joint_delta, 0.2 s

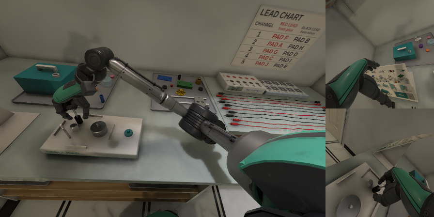R joints 67 18 -45 93 68 -82 -20, 536 35 885, 0 5 -100, 28 96 5, 17, tips 16 25 125, 16 69 126, 7 44 67, -10 41 60, -22 40 54. L joints 124 50 -69 80 78 -97 28, 590 287 1180, -1 1 -100, -100 -1 1, 96, tips 15 12 123, 21 -106 124, 4 -106 125, -13 -107 122, -28 -104 102. Torso joints 171. Base. Head -31 33. Camera 172 -46 1217, 58 -43 -69, -50 -86 11

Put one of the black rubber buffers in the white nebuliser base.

R499500499502499501501501t499500500i500500500m500498510r500499504l500500503 B500500500
